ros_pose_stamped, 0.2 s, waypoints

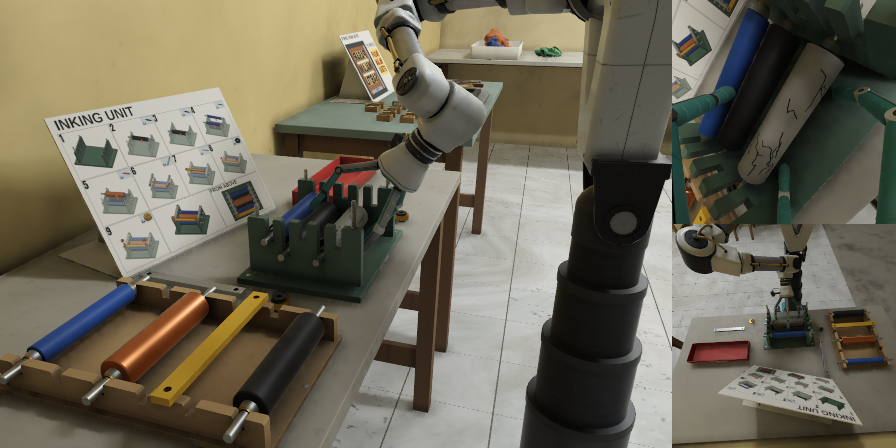R 420 -108 57, 63 -4 -78, -78 6 -63, 131, tips 0 -72 199, 62 36 200, -62 36 199. Camera 179 836 457, 24 -90 -37, -97 -26 0
pose: {position: {x: 0.4204, y: -0.1079, z: 0.0567}, orientation: {x: -0.643, y: 0.690, z: -0.243, w: 0.229}}
gripper: {position: 0.1308}
thumb: {thumb_x: 0.0000, thumb_y: -0.0722, thumb_z: 0.1994}
index: {index_x: 0.0621, index_y: 0.0359, index_z: 0.1996}
middle: {middle_x: -0.0618, middle_y: 0.0358, middle_z: 0.1994}

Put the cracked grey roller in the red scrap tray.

pose: {position: {x: 0.4206, y: -0.1076, z: 0.0562}, orientation: {x: -0.643, y: 0.689, z: -0.243, w: 0.229}}
gripper: {position: 0.1271}
thumb: {thumb_x: 0.0000, thumb_y: -0.0653, thumb_z: 0.1993}
index: {index_x: 0.0572, index_y: 0.0330, index_z: 0.1996}
middle: {middle_x: -0.0564, middle_y: 0.0324, middle_z: 0.1993}
